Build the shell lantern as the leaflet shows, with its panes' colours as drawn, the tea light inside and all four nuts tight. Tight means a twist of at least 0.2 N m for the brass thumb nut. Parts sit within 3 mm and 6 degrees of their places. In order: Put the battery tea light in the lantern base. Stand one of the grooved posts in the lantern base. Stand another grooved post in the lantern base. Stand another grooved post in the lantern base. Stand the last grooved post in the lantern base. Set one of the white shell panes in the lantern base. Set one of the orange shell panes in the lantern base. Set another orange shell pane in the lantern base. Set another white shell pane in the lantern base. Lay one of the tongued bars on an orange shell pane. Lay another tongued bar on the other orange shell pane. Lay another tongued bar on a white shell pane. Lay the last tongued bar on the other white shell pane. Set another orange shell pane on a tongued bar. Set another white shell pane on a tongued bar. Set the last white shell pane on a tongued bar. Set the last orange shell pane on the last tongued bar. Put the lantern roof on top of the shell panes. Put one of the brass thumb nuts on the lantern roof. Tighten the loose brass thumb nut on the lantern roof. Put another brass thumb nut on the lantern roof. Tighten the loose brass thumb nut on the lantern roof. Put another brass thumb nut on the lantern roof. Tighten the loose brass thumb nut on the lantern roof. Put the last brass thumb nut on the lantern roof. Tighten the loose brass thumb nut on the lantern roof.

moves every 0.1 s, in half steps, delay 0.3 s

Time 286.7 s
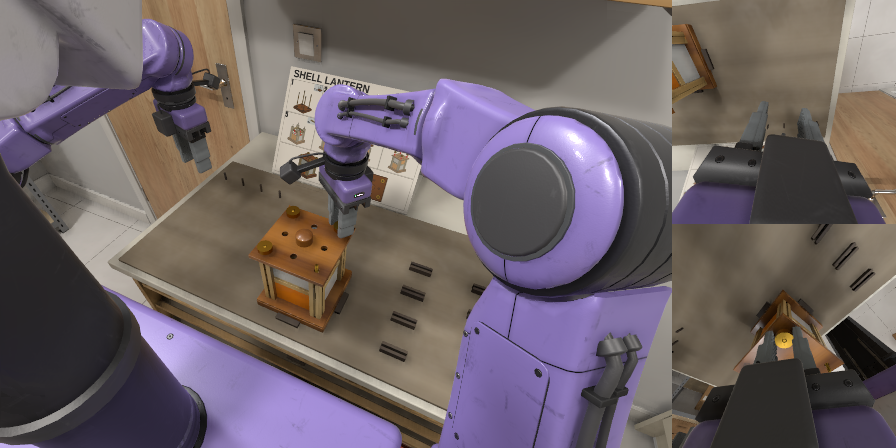C546 R507615358500600501535501406026e534531283 L433607395500600500423500564044e369582349

hold
hold
R501508499500502500514
R501508499499502499511
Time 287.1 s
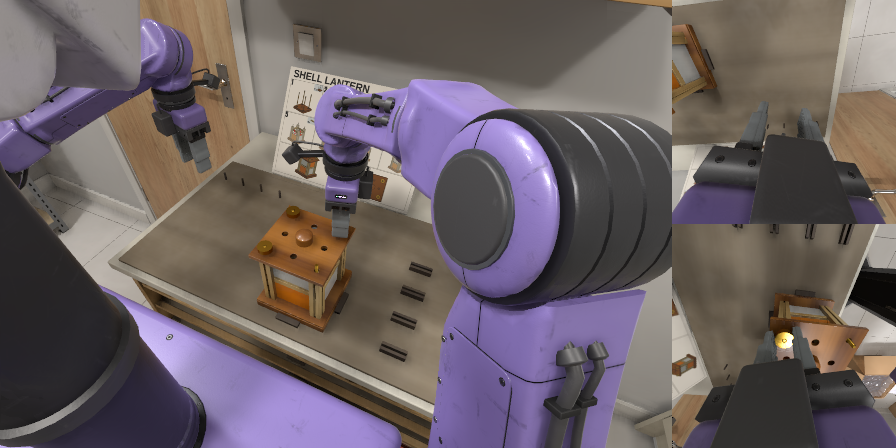C546 R507615358500600501488501401026e528530282 L433607395500600500423500564044e369582349

R500504500
R500500500500500500500
R499498499500492500500
R499498499500452500500
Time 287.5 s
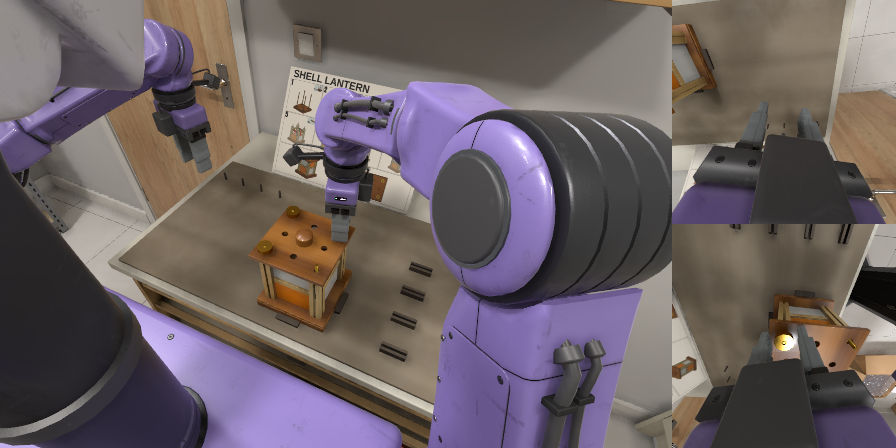C546 R507616358500600500486500401037e528530282 L433607395500600500423500564044e369582349

R500500500500410500500
R500500500499380501500e565516518
R501500501499372501500
R501500501500370500500
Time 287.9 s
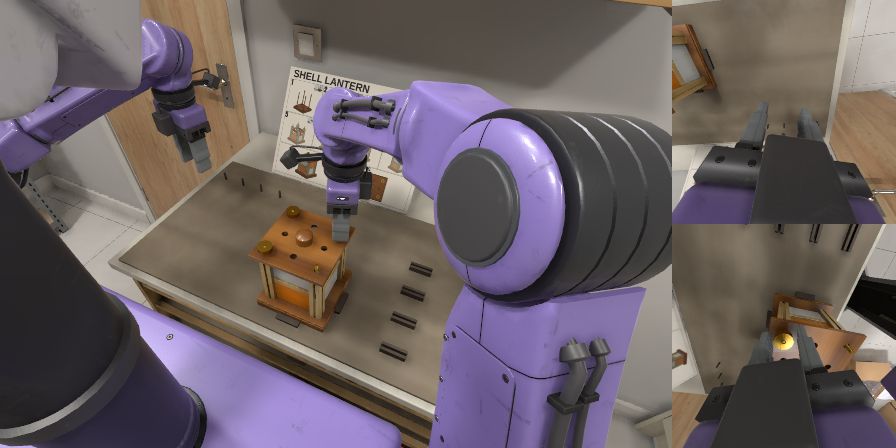C546 R507615357501600500504500400037e529531282 L433607395500600500423500564044e369582349

R501500501500370500500e565528521
R499500499500368500500
R500500500500368500500
R501500499500370500500e558540523
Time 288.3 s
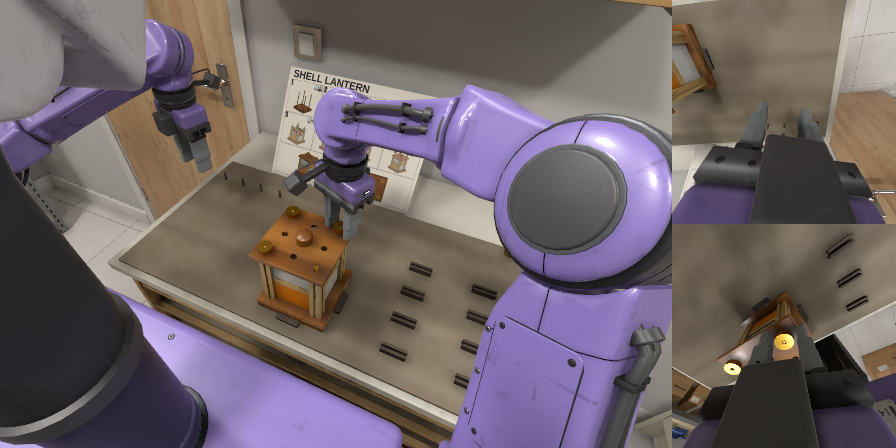C546 R507615358500600500575500434037e540534285 L433607395500600500423500564044e369582349

R501500499500370500500
R500500500500370500500
R500502500500370500500e544550523
R500500500500370500500
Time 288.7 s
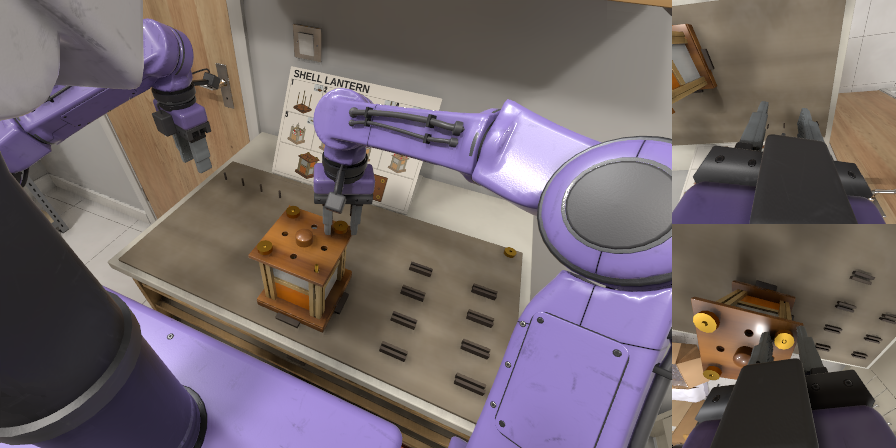C546 R507615357500600500599500512037e552540289 L433607395500600500423500564044e369582349

R500500500500370500500e538554524
R500500500500370500500
R500500500500370500500e528554523
R499502499500370500500
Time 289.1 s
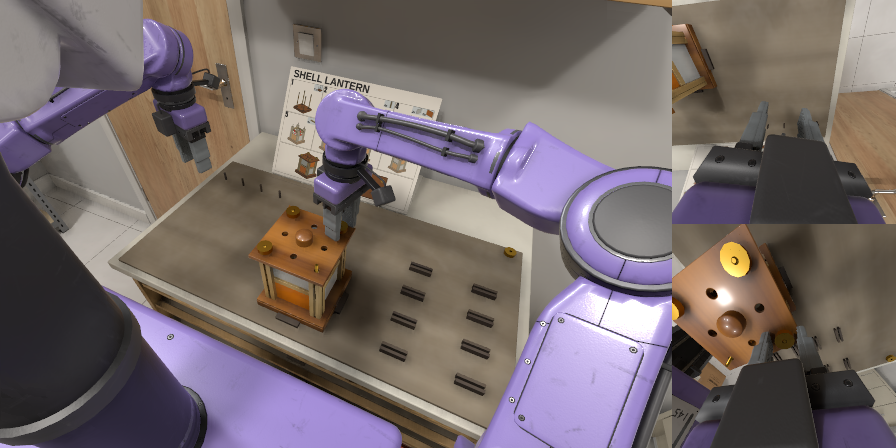C546 R507615357500600500557500582037e560549293 L433607395500600500423500564044e369582349

R500500500500370500500e522554520
R501502499500370500500
R501500499500370500500e515556519
R501502499500370500500
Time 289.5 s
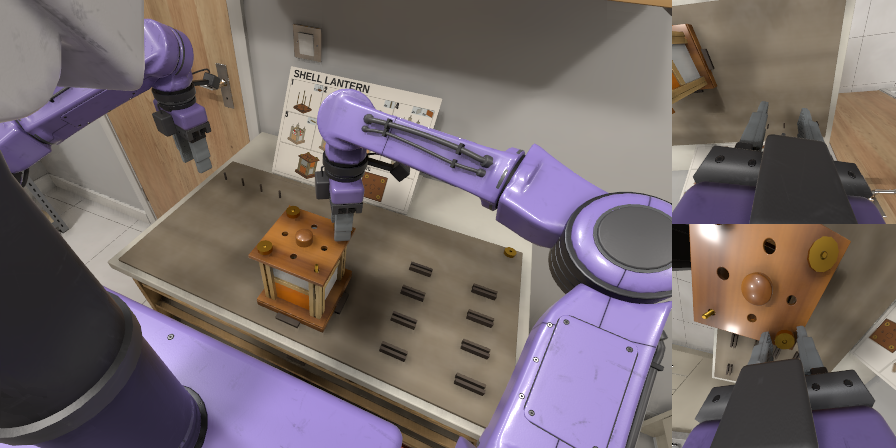C546 R507615358500600500478500597037e566558297 L433607395500600500423500564044e369582349

R500500500500368500500e508558518
R500500500501368499500
R499500499500370500500e502560518
R499500499500370500500
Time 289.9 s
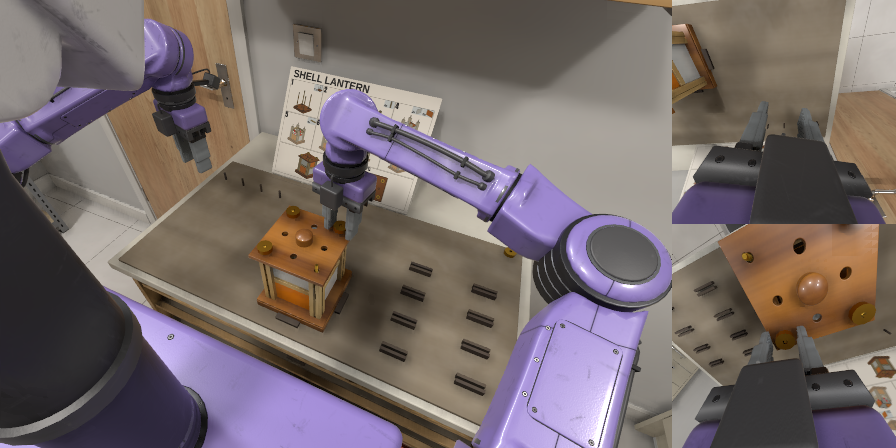C546 R507615357500600499413500549037e569568301 L433607395500600500423500564044e369582349

R500502500500370500500
R500502500500370500500e491554516
R500502500500370500500
R500500500500370500500e489538512
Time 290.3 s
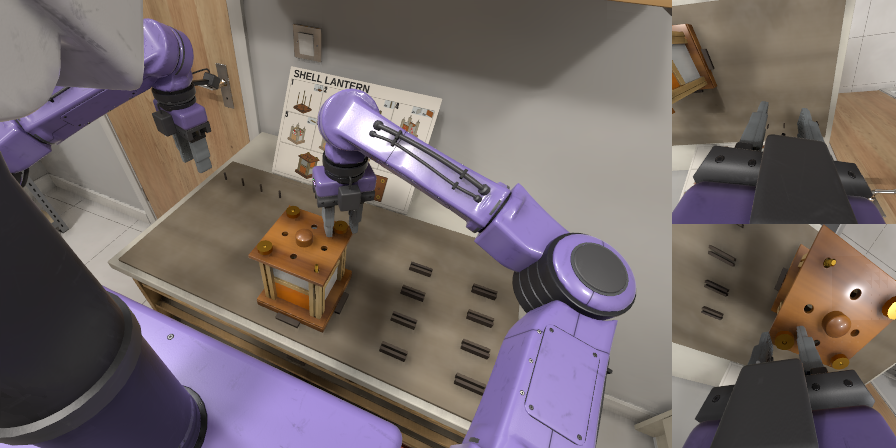C546 R507615357500600500405500467037e569579304 L433607395500600500423500564044e369582349

R500500500500376500500
R500500500500416500500
R500500500500460500500
hold
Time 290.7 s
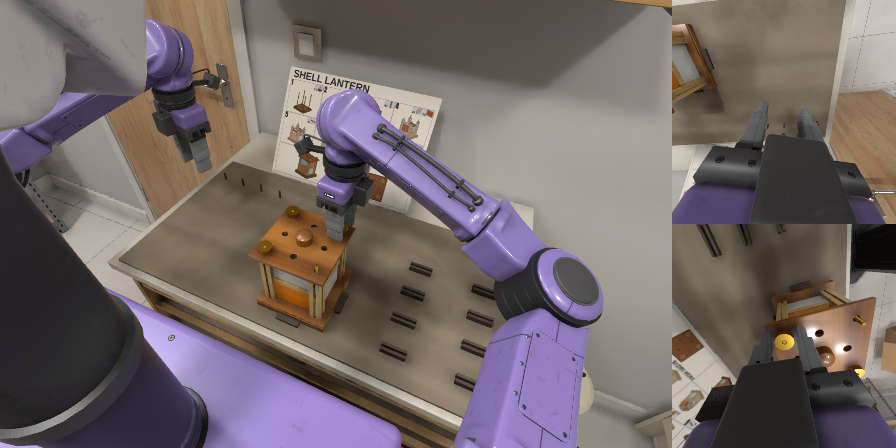C546 R507616358500600500460500408037e568588306 L433607395500600500423500564044e369583349

R500500500500498500463
hold
hold
hold
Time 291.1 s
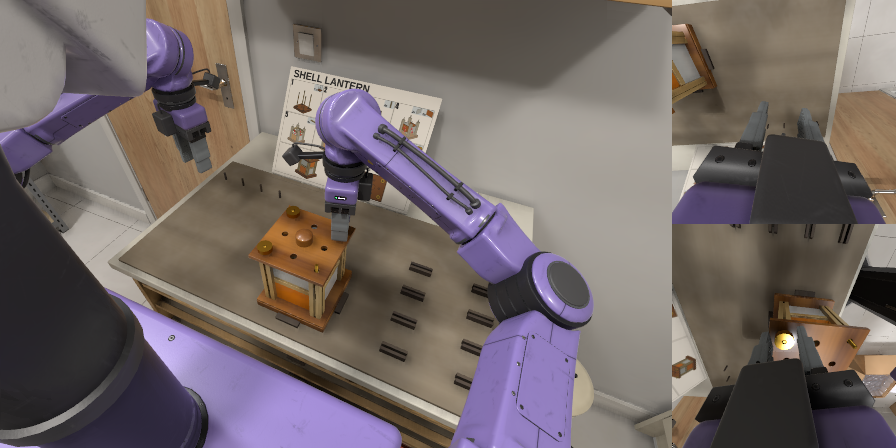C546 R507615358500600500487500401037e567591307 L433607395500600500423500564044e369583349

R499500499500508500500
R499500499500548500500
R499500499500592500500e507464493
R500500500500620500500
R500500500500630500500
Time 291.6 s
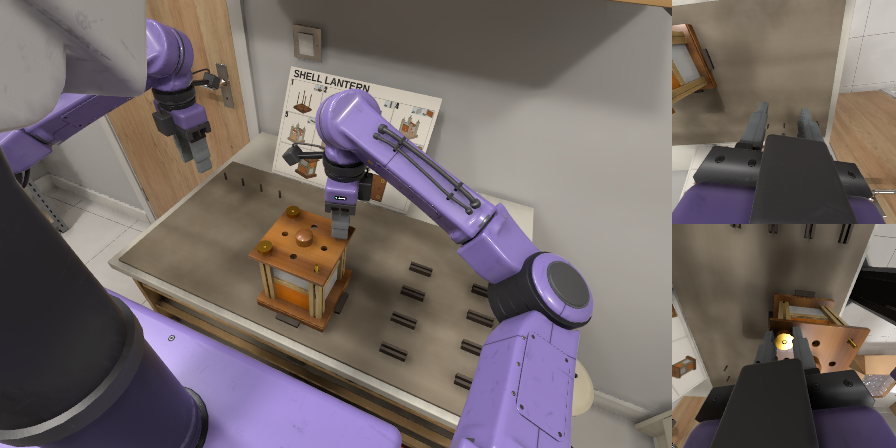C546 R507615358500600500486500401026e567590307 L433607395500600500423500564044e369583349

R500500500500632500500e509446484
R500500500500632500500
R500500500500630500500
R500500500500630500500e496444483
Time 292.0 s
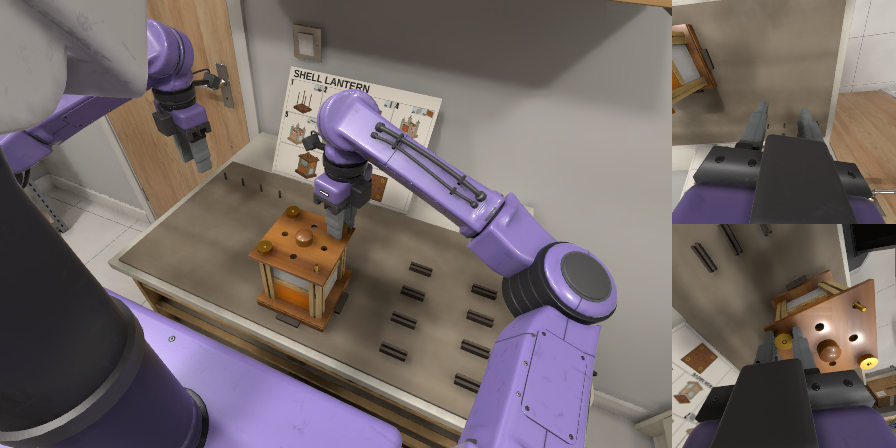C546 R507615358500600500428500431026e569582305 L433607395500600500423500564044e369583349

R500500500500630500500
R500500500500630500500e492448482
R500500500500630500500
R501500499500632500500e486448482
